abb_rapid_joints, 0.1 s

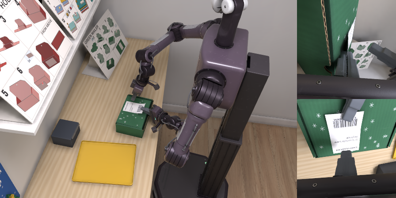R joints 56 31 -77 105 -72 -41 147, 447 -34 142, 29 16 -94, -7 99 14, 0. L joints 14 27 -97 92 64 -13 -55, 383 -20 87, 89 -38 -23, 25 1 97, 0. Torso joints 850. Base. Camera 121 1046 1349, 15 -67 -73, -96 -27 5
T_ROB_R: MoveAbsJ [55.8,31.2,-77.2,104.8,-72.5,-41.3,146.5], vmax, fine, tool0;
T_ROB_R: g_MoveTo 0.0;
T_ROB_L: MoveAbsJ [13.6,27.0,-97.5,91.9,64.5,-13.1,-55.0], vmax, fine, tool0;
T_ROB_L: g_MoveTo 0.1;
Set_torso [850.2];
Set_base [0.0,0.0,0.0];

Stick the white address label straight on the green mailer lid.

T_ROB_R: MoveAbsJ [55.2,27.7,-78.4,96.9,-66.9,-41.9,140.2], vmax, fine, tool0;
T_ROB_L: MoveAbsJ [13.6,27.0,-97.5,91.9,64.5,-13.2,-55.0], vmax, fine, tool0;
T_ROB_L: g_MoveTo 0.4;
Set_base [0.1,-0.1,0.0];
